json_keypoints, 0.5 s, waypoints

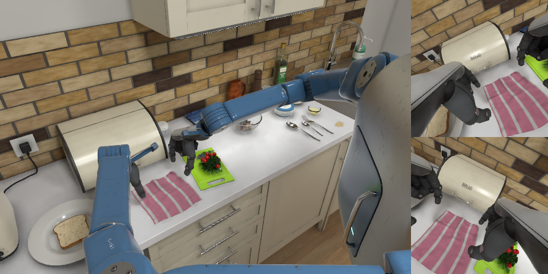R 640 -402 1023, 15 18 -97, 74 -68 -1, 50, tips 22 17 177, 21 115 178, 9 62 105, -14 57 94, -30 56 84. L 767 -264 1020, -17 -16 -97, -73 68 2, 49, tips 22 -18 176, 22 -115 178, 9 -62 105, -14 -57 94, -30 -56 85. Camera 370 439 1765, 16 -80 -58, -98 -19 -2
{"right": {"points": [622.1, -423.5, 1139.1, 614.8, -378.3, 1022.9, 666.2, -425.5, 1022.2], "thumb": [21.5, 17.4, 176.6], "index": [21.4, 114.8, 178.0], "middle": [8.6, 62.1, 105.3], "ring": [-13.7, 57.3, 94.0], "little": [-30.4, 55.9, 84.5]}, "left": {"points": [787.9, -245.2, 1136.7, 741.7, -240.7, 1020.8, 792.5, -287.8, 1019.4], "thumb": [21.5, -17.9, 176.4], "index": [21.6, -114.9, 178.0], "middle": [8.6, -62.1, 105.4], "ring": [-14.0, -57.0, 94.1], "little": [-30.0, -55.7, 84.9]}}

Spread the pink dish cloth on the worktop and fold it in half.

{"right": {"points": [615.6, -412.8, 1066.2, 608.8, -368.4, 949.6, 659.1, -416.9, 949.2], "thumb": [21.5, 17.9, 176.6], "index": [21.4, 114.3, 178.0], "middle": [8.5, 61.9, 105.0], "ring": [-13.7, 57.3, 94.2], "little": [-30.3, 55.5, 83.7]}, "left": {"points": [759.5, -266.3, 1067.4, 714.8, -261.0, 950.9, 764.5, -309.1, 950.2], "thumb": [21.1, -18.3, 176.3], "index": [21.2, -114.8, 178.0], "middle": [8.6, -62.0, 105.7], "ring": [-14.1, -57.1, 94.5], "little": [-29.9, -55.7, 84.8]}}
